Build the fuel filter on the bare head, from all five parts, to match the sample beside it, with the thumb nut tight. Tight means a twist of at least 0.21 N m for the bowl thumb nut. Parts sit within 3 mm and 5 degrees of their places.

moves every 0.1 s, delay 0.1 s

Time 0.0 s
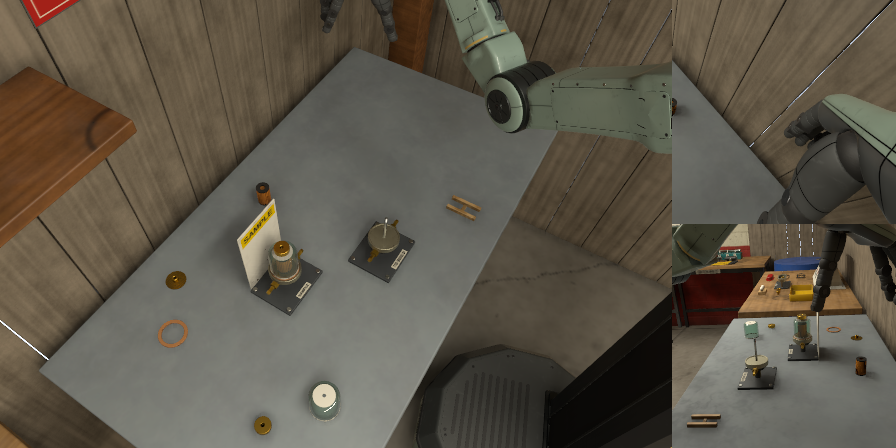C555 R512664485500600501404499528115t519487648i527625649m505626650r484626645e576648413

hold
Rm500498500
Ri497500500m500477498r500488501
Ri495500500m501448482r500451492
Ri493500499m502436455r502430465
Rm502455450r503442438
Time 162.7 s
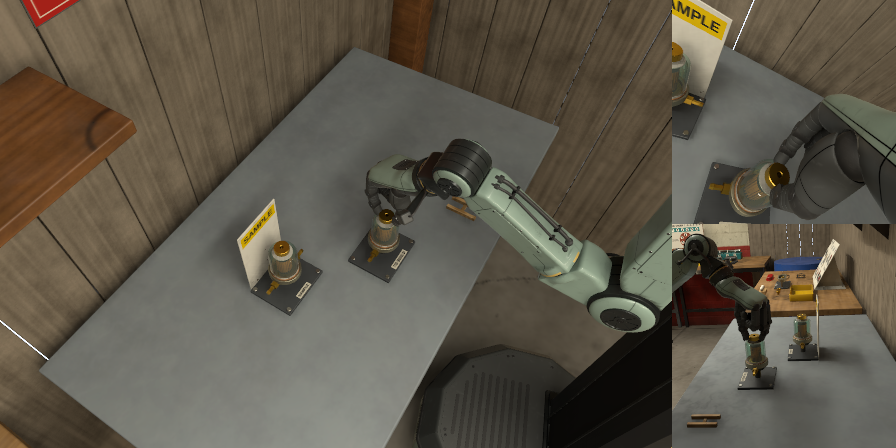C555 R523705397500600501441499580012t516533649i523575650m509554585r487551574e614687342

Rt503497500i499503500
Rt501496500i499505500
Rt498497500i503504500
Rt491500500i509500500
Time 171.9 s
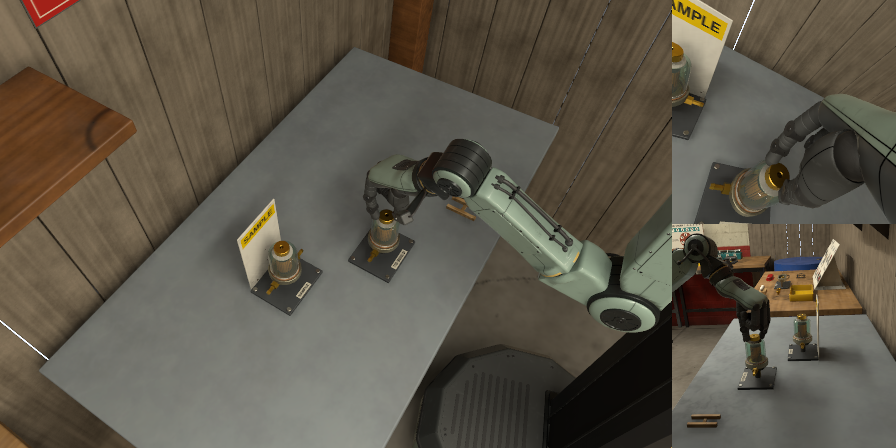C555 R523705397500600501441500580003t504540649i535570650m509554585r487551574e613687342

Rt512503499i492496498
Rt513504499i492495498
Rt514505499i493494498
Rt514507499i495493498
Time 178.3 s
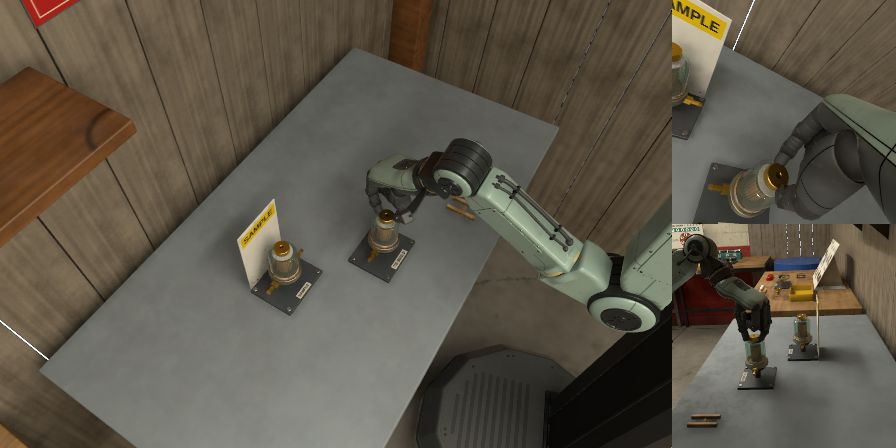C555 R523705397500600501440499580010t511535648i522575650m509554585r487551574e614687342

Rt506498500i500502499
Rt505494501i500506500
hold
Rt501497500
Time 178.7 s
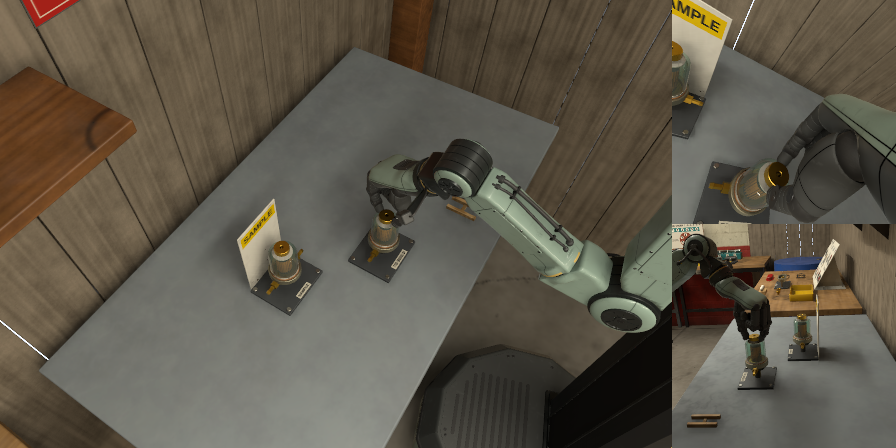C555 R523705397500600501441500580017t519530649i521579650m509554585r487551574e614687342

hold
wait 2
Rt500501500i499501500m500500502r500499502
Rm499499505r500498505
hold
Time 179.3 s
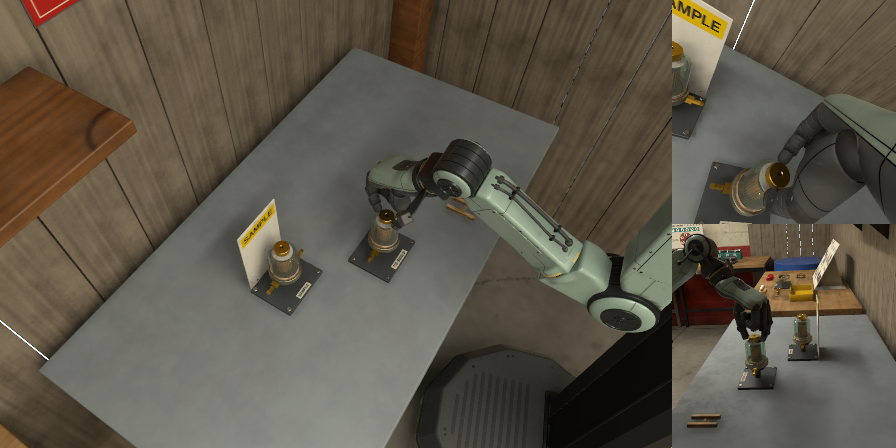C555 R523705397500600501441500580020t519528649i521582650m508553586r487550575e613687342

Rt500499500i499503500m500500502r500499503
Rm500500501
R500501500
hold
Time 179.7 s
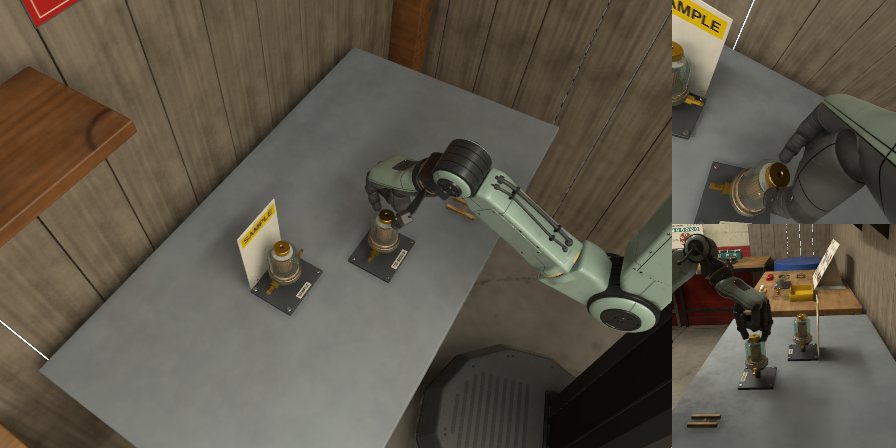C555 R523705397500600501441500580022t519528649i520585650m508553590r487549579e614687342

hold
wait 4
R500501500
hold
R500501500
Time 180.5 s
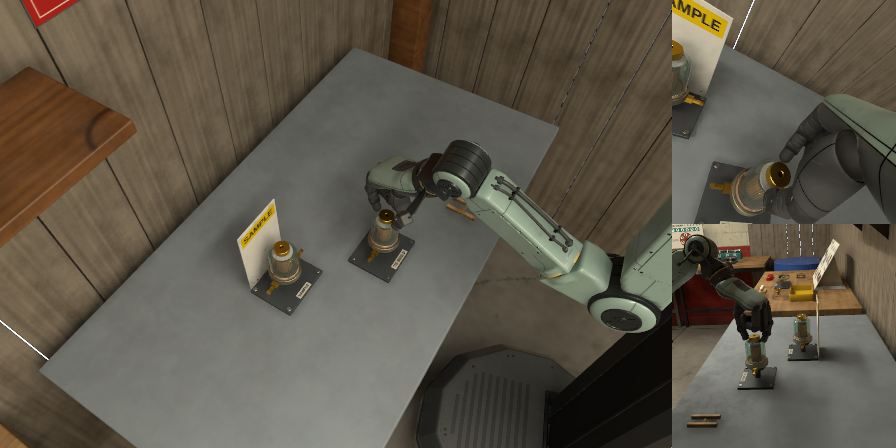C555 R523706397500600501441500580022t519528649i520585650m508553590r487549579e614687342

hold
R500501500
hold
R500501500t501500500
hold
R500501500
hold
Rt501499500
R500501500
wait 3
R500500500
R500499500
R500498500
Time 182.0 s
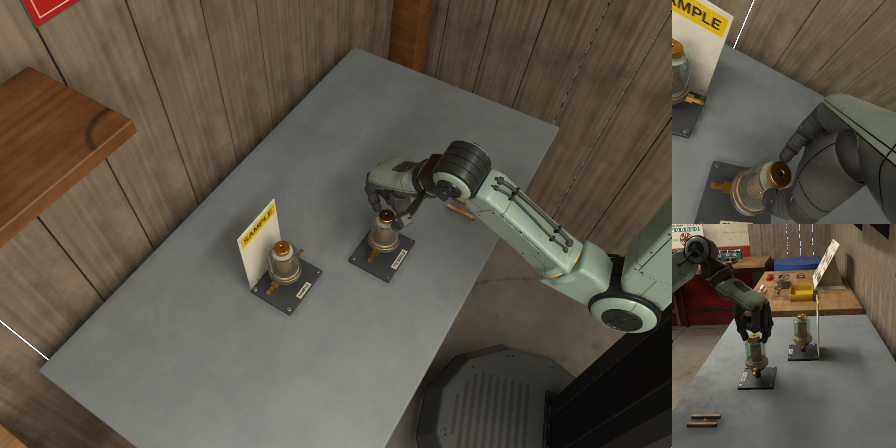C555 R523706397500600501441500580022t520528649i520585650m508553590r487549579e614687342

R500498500
R500498500
Rt499500500
hold
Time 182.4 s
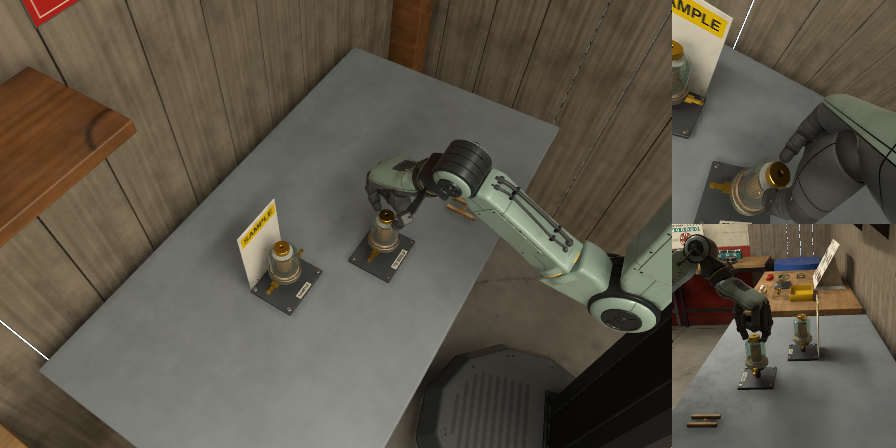C555 R523705397500600501441500580022t520527649i520585650m508553590r487549579e614687342

hold
Rt500503500i500495500
Rt500505500i500494500
Ri501493500
Rt500504500i501493500
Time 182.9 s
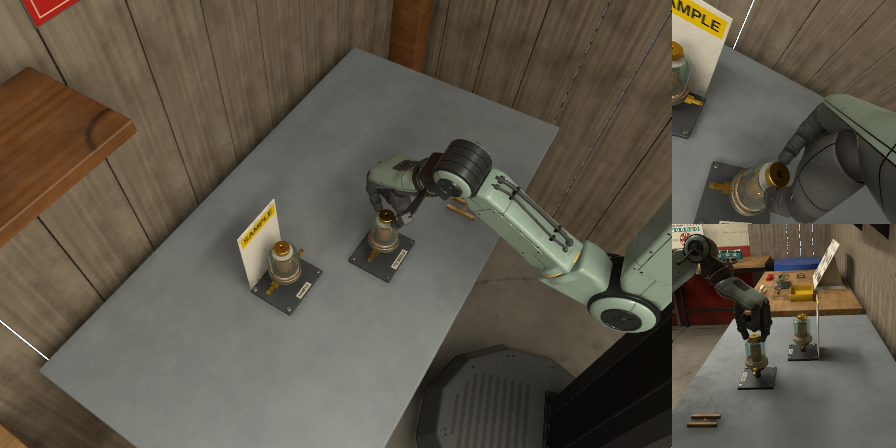C555 R523705397500600501441500580016t520531649i520579650m508553590r487549579e614687342

Rt500499500i501494500
Rt500502500i500496499m500500499
Rt500506498i501492497m500500497r500500498
R500500499m500499496r500500496
Ri501493498m500500496
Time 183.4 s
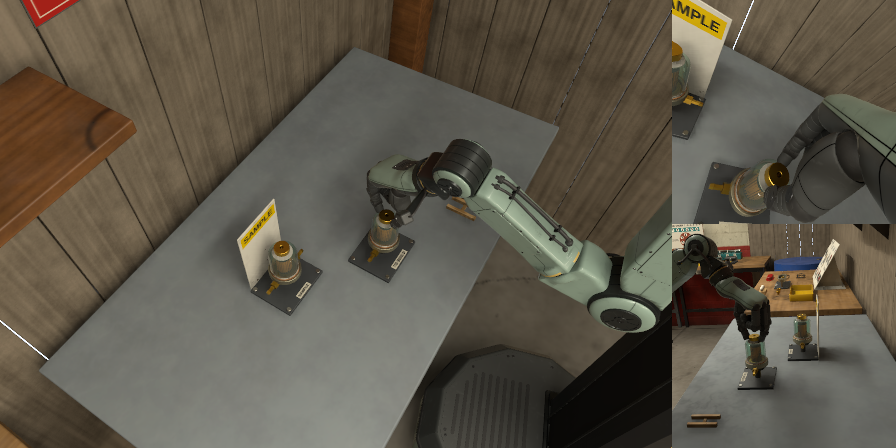C555 R523705397500600501441499581015t519531649i521577650m508553588r487549578e614687342

Rt501506499m500500496r500500497
Rm500500496r500501497
Rt500507499i501492498m500500497
R500500500500500500500i501491498m500500497r500501497
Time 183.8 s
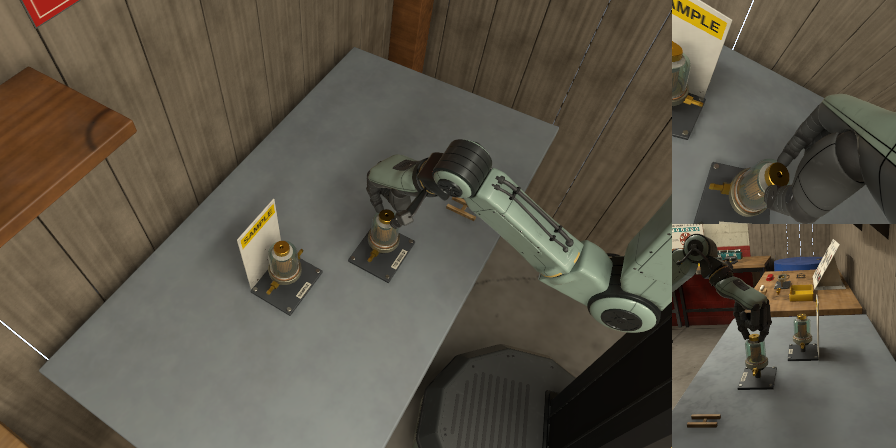C555 R523705397500600501441499581014t520532648i521577650m508553583r487549574e614687342

Rt501509498m500501497r500501497
Rt501510498i502490497m500501497r500501497
Rt501512498i502489497m500501497r500501498
hold
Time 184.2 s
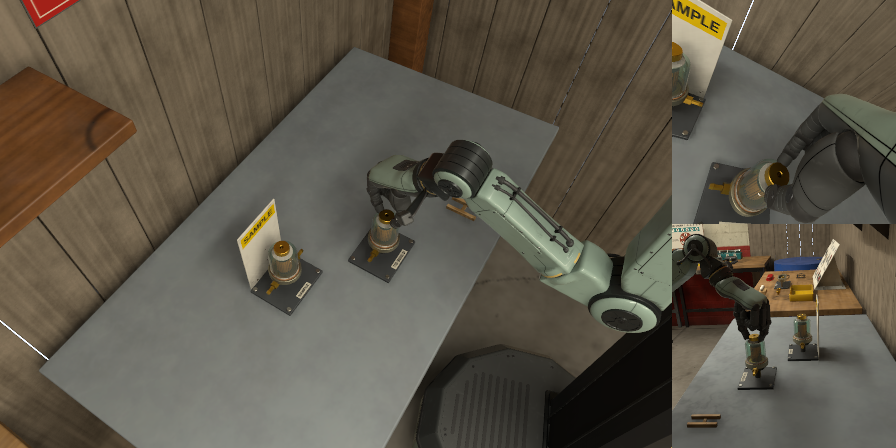C555 R523705397500600501441499581013t519532648i521576650m508554579r487551570e614687342

Rm500500498r500501498
hold
hold
R500500500500503500500
R500500500500510500500
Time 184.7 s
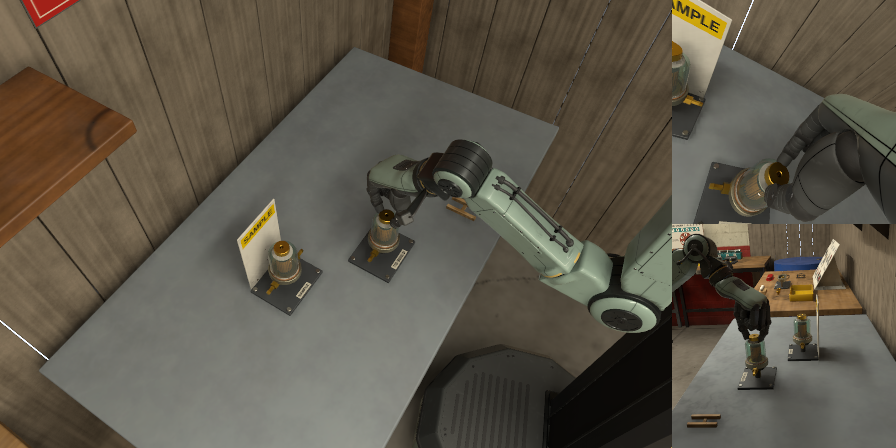C555 R523705397500600501442499582013t519532649i521576650m508554577r487552568e614687342

R499500500500514500500
R500500500500515500500
R500500500500515500500
R500500500500515499500
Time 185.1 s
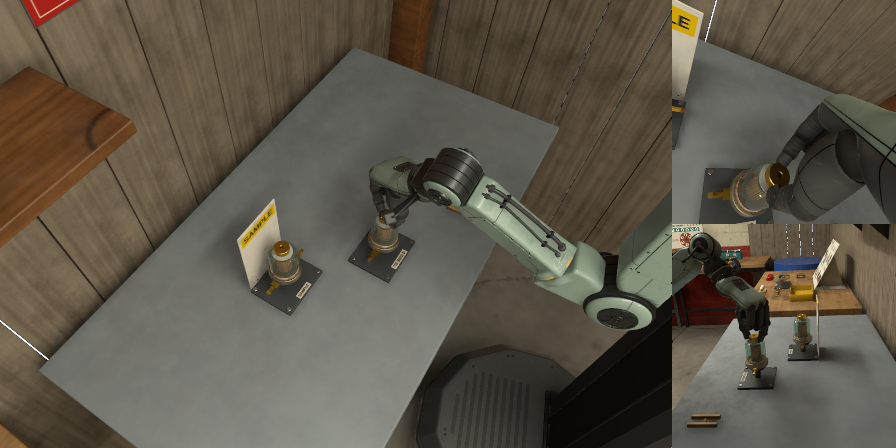C555 R523705397500600501462499592013t516533649i522575650m508554577r487552568e611687343

R500500500500515499500t506511497m500500499
R500500500500515500500
R500500500500515500500
R500500500500512499500
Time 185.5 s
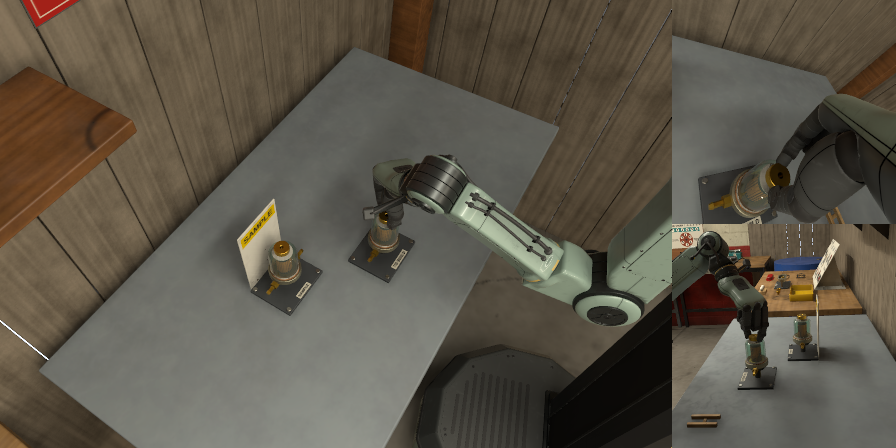C555 R523705397500600501484499599013t515532648i522575650m508554576r487552568e606687344

R500500500500506499500t508511498
hold
hold
R500500500500500500500t505506499i500495499
Rt499500500i500499500
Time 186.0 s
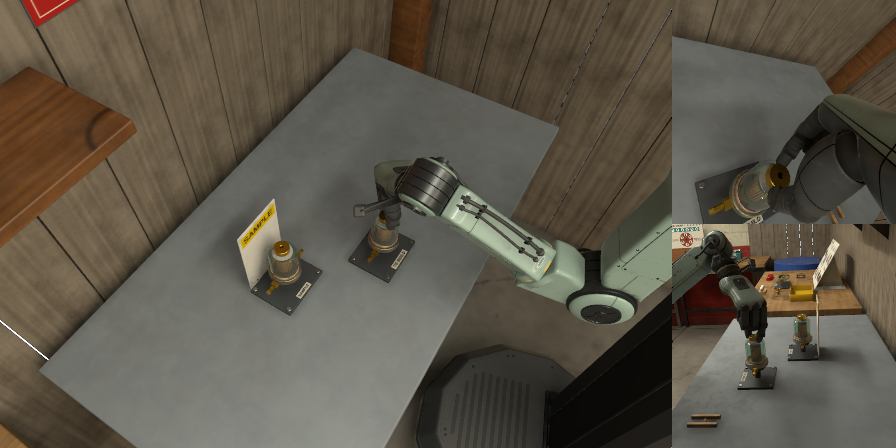C555 R523705397501600501488499599014t516532648i522576650m508554576r487552568e604687345

Ri500501500
Rt500499500
Rt501499500i500501500
Rt501499500i500501500
Rt501497500i500503500
hold
Rt501499500i499503500m500499503r500499502
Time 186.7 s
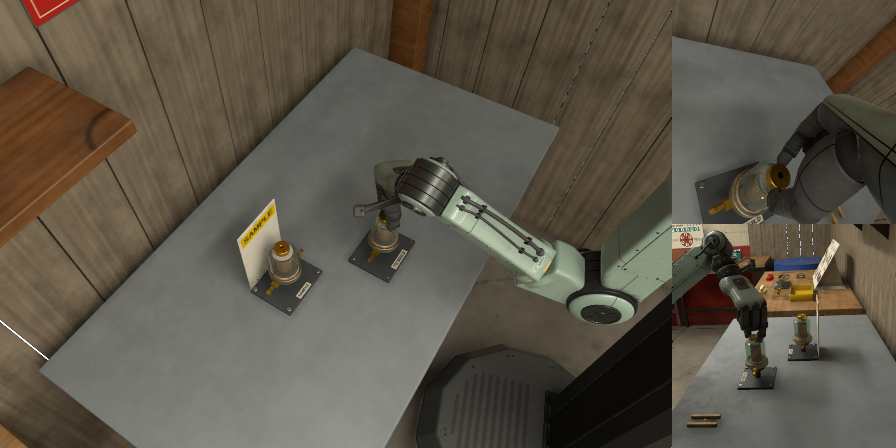C555 R523705397501600501489499599019t515528648i522579650m508554576r487552568e604687345

Rt503501500i499503500m500499507r500498506
Ri499502500m500500507r500499506
Rm500500507r500499507
Rt501501500m500500503r500499506
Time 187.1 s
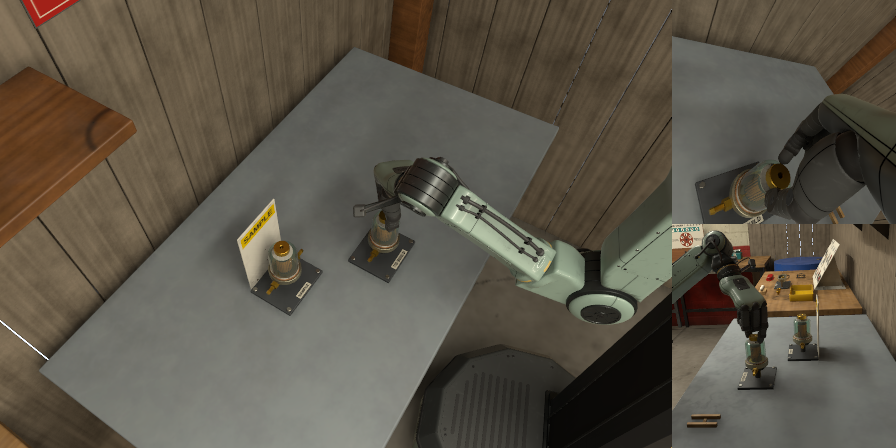C555 R523705397501600501489499599020t518529648i521582650m508553584r487550575e604687345

Rt501501500m500500503r500498505
Rm500500503
hold
R500500500500495500500m500500503
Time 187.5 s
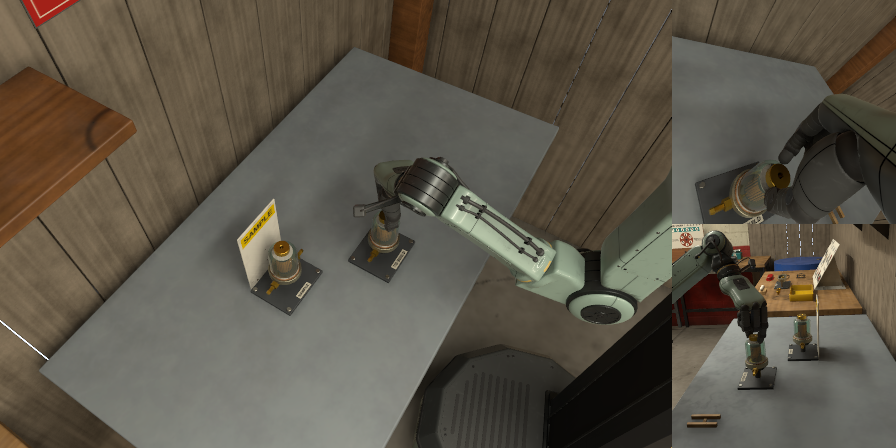C555 R523705397501600501489499599019t519529648i521582650m508552588r487548580e604687345

R500500500500486500500
R501500500500480500500
R501500500500478500500
R501500500500479501500
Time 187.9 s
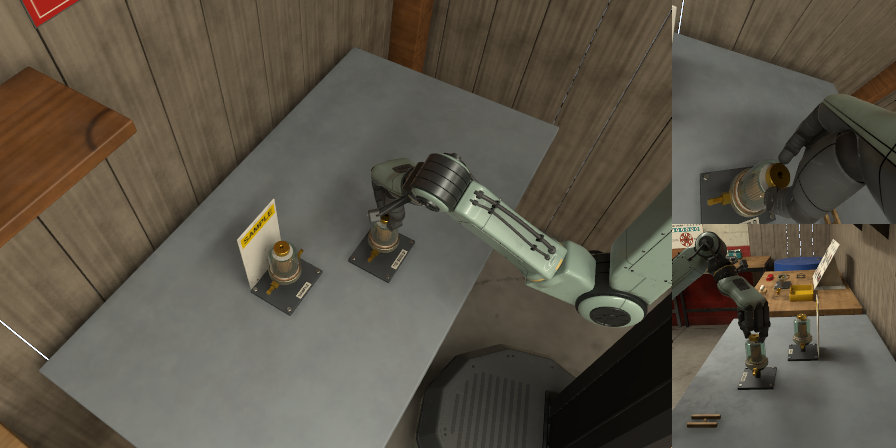C555 R523705397501600501463499593019t519529648i521582650m508552589r487548580e610687343

R501500500500482501500
R500500500500483500500
R500500500500484500500
R501500501500484501500
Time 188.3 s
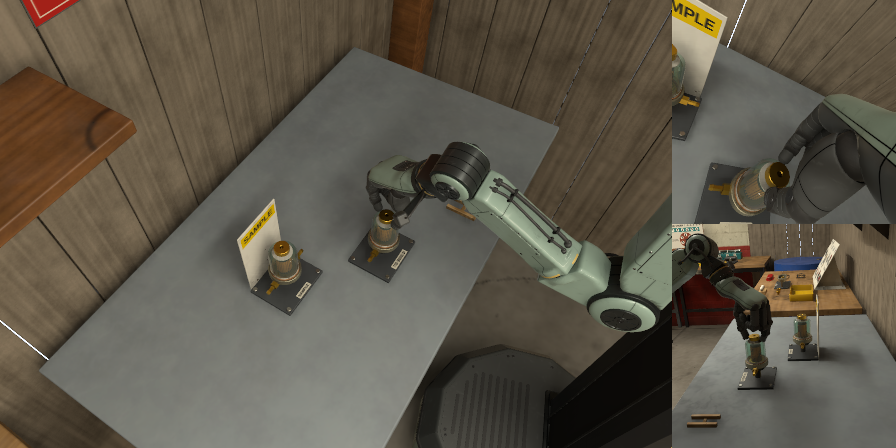C555 R523705397501600501439499579019t519529648i521582650m508552589r487548580e614687341

R501500500500484501500
R500500500500485500500
R500500500500485500500
R500500500500485500500
